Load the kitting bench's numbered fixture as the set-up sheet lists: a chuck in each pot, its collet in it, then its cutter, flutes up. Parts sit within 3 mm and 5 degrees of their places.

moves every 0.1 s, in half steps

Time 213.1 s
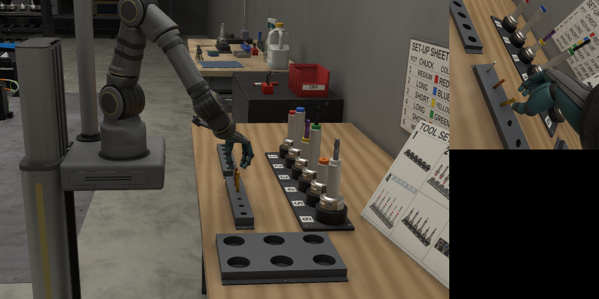C518 R515629614500600500586499551024t513521604i520558605m506558606e447525623

R502532499
R502546499
R500550500
R500548500
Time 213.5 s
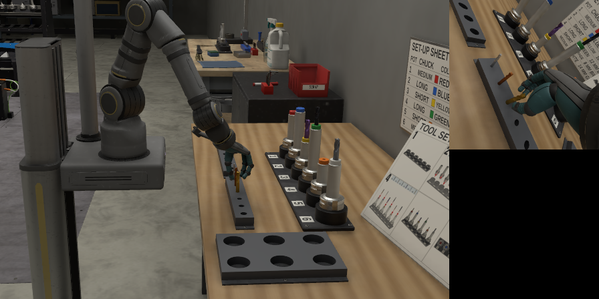C518 R515638614500600501586499551024t513521604i520558605m506558606e453527619

R500540500
R502524499
hold
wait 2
R500500500t500505500i500495500m500494499
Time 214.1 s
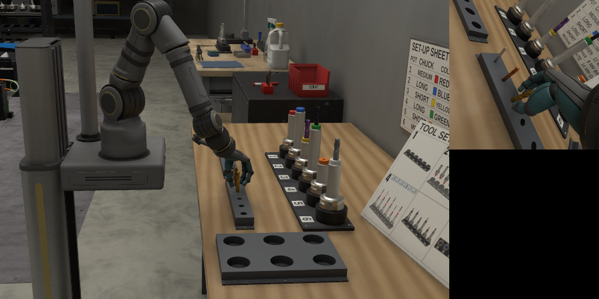C518 R515642614500600500586499551024t513521604i520558605m506558606e457529616

hold
Rt500505500i500495500m500494500
Rt500504500i500495500m500495500
Rt500504500i500495500m500495500
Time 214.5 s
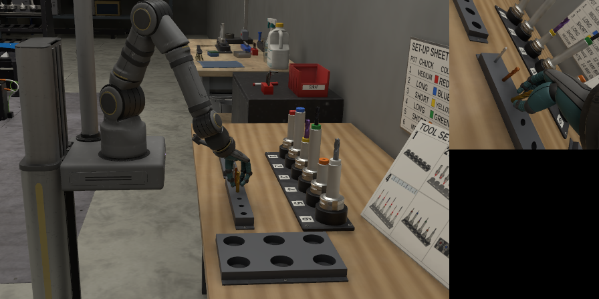C518 R515642614500600500586499551012t513527604i520552605m506551605e457529616

Rt500504500i500494500m500495500
Rt500504500i500494500m500495500
Rt500504500i500494500m500495500
Rt500502499i500498499m500499499
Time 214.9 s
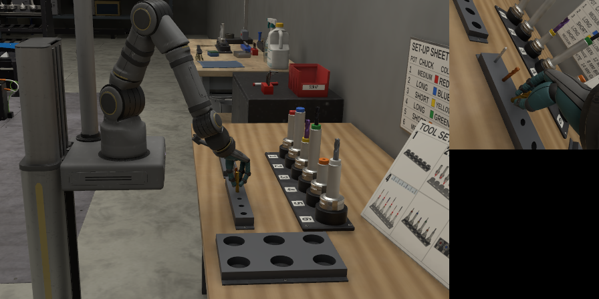C518 R515642614500600500586499551004t513529605i521546606m506546606e457529616

Rt500506498i499498498m499498498
Rt501508497i499498498m499497498
hold
Ri499496499m500496499
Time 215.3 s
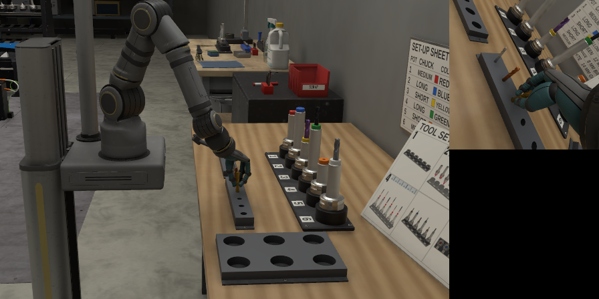C518 R515642614500600500586499551002t513531604i520546605m505546605e457529616

Rm500496498
Rt500506498
hold
hold
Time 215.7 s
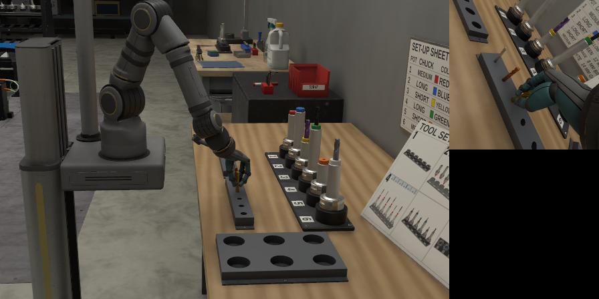C518 R515642614500600500586499551002t513531604i520546605m505545605e457529616

R500482500
R500464500
R500450500
R503442503
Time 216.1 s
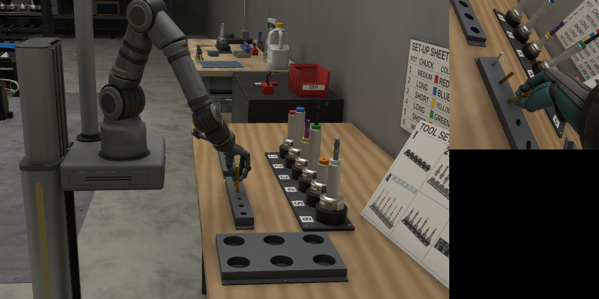C518 R515637614501600500586499551002t513531604i520546605m505545605e453527619

R512430512500502500500
R522418526500504500500
R537416545500506500500
R548418562500506500500
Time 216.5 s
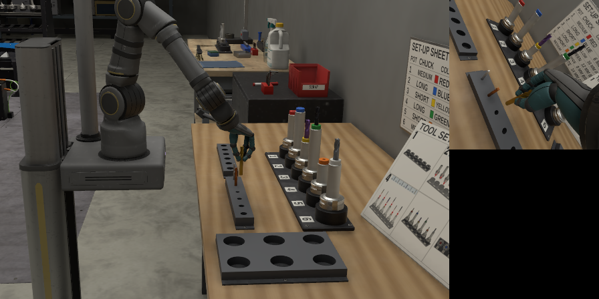C518 R519622619501600500587499549002t513531604i520546605m505545605e444523626

R556426576502506499500
R559432583502506499500
R559440588502506499500
R559444592501506497500
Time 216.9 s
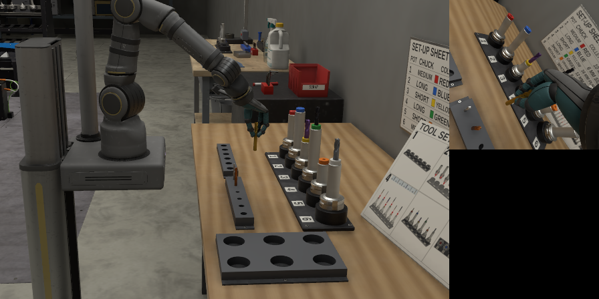C518 R529609634501600500589499546002t513531604i520546605m505545605e441523631

R558450595501506497500
R559452597501506497500
R558456599502506499500
R557460602502506499500
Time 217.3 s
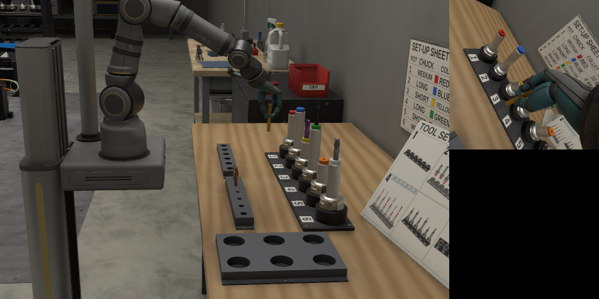C518 R540600653502600500591498542002t513531604i520546605m505545605e445524632

R555464605502506499500
R555466605501506497500
R554470605503506497500
R552474606503506497500
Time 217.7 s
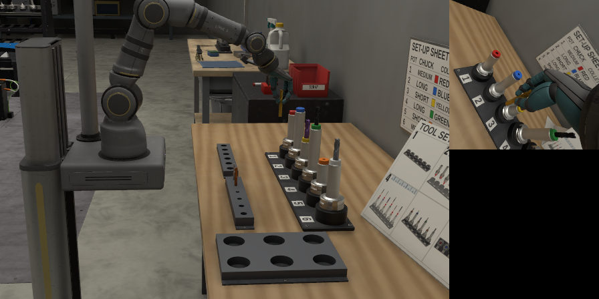C518 R551594673502600500592498539002t513531604i520546605m505545605e456527635

R549480610501506497500
R547484610501506497500
R545492611502506499500
R543500606502506499500
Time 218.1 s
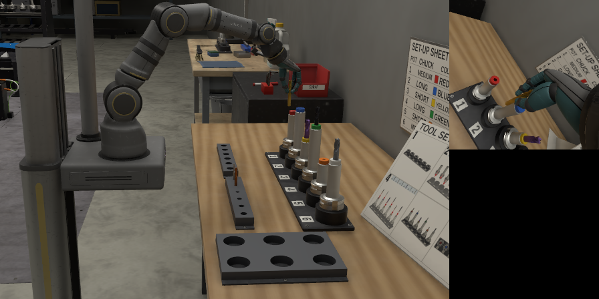C518 R560590695503600501593497536002t513531604i520546605m505545605e467534644

R533512592501506497500
R524520570501506497500
R514526542
R508526518502502499500
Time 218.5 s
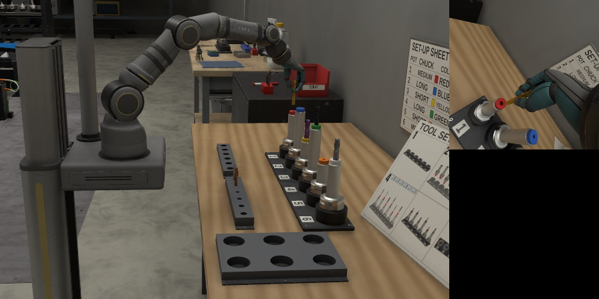C518 R565594709504600501595496532002t513531604i520546605m505545605e474542654

R502518504
hold
hold
hold
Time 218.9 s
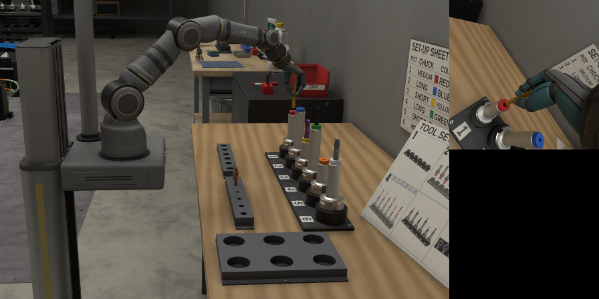C518 R565596710504600501595496532002t513531604i520546605m505545605e475543655

R501498497
hold
R501502497
R501508497
R501512497
R501512497
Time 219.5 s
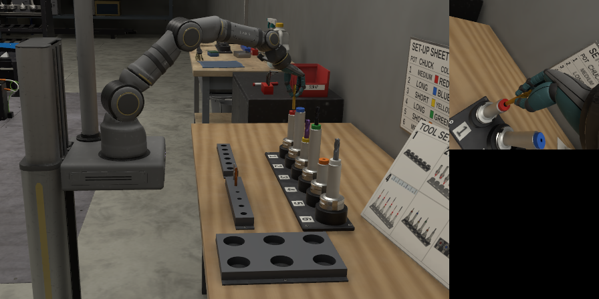C518 R565598710504600501595496532002t513531604i520546605m505545605e475543655

R501512497
R501510497
R499508498
hold
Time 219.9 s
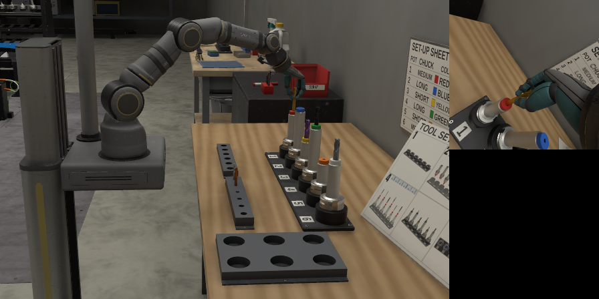C518 R566600710504600501595496532002t513531604i520546605m505545605e475544655

hold
hold
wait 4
R500506496
R500516496
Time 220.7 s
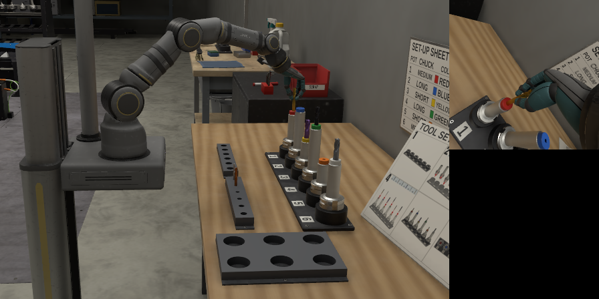C518 R565601710504600501595496532002t513531604i520546605m505545605e475544655

R500526496
R499530498
R499528498
R499526498
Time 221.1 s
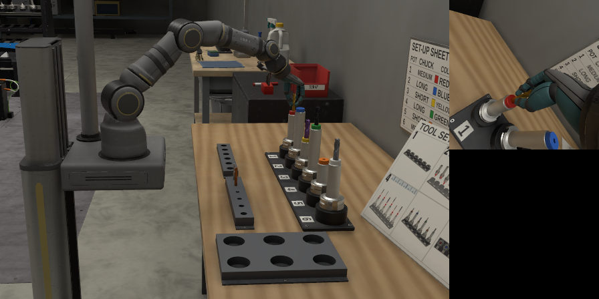C518 R565606710504600501595496532002t513531604i520546605m505545605e476544655

hold
hold
hold
R501500497t500505499m500498500
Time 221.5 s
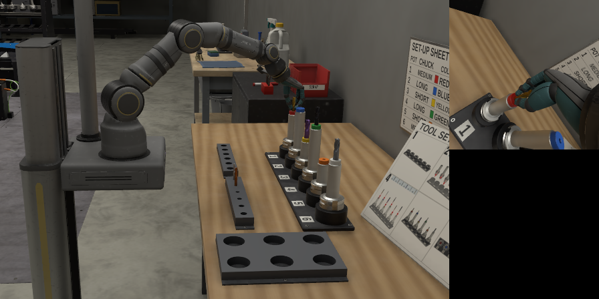C518 R565608710504600501595496532002t513531604i520546605m505545605e476545656

Rt500502500i500499500m500499500
Rt500499500i500501500m500501500
R499498498t500499500i500502500
Rt500498500i500502500m500502500
Rt500498500i500503500m500503500
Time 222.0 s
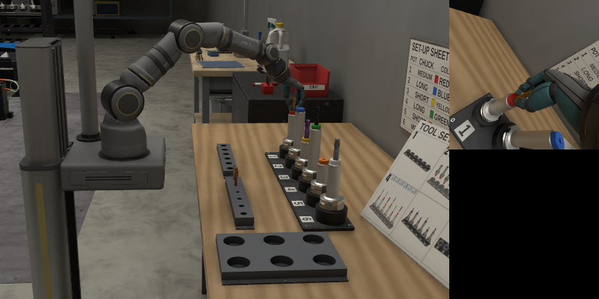C518 R565608710504600501595496532006t513529604i520548606m505547605e476545656

Rt500494500i500507500m500508500
Rt500494500i500508500m500508500
hold
Rm500503500
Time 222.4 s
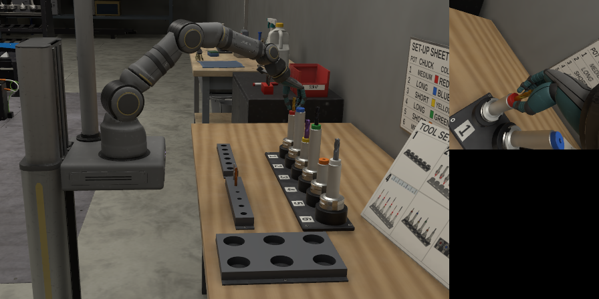C518 R565608710504600501595496532019t512523604i520555606m505555605e476545656

hold
hold
R501496497
R501480497
R499462498
